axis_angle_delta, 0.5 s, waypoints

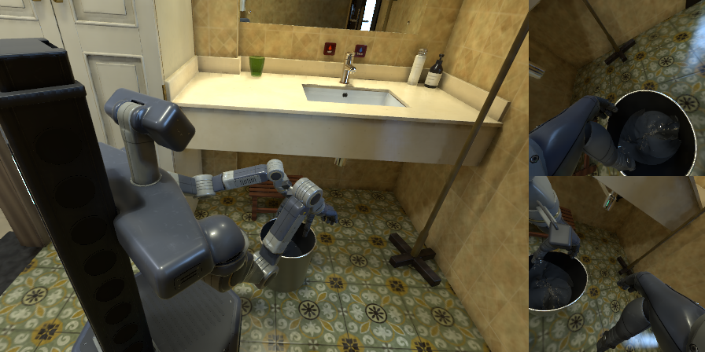R 513 -186 491, 0 0 -100, 100 0 0, 96, tips 15 -12 123, 21 106 124, 4 106 125, -13 107 122, -28 104 102. L 599 4 377, -16 7 -98, -91 38 17, 89, tips 15 5 124, 21 -99 126, 4 -98 125, -12 -99 122, -28 -99 105. Camera -177 -577 1174, 61 58 -54, 72 -69 6

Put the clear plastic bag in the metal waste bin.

right position: 0.0 0.0 0.0
left position: 0.1 -0.1 1.4; rotation: 0.06 0.93 -0.36 0.2; gripper: 9.6; thumb: 0.0 0.8 -0.2; index: 0.0 -0.7 -0.1; middle: 0.0 -0.8 0.0; ring: 0.0 -0.8 0.0; little: 0.0 -0.5 -0.3
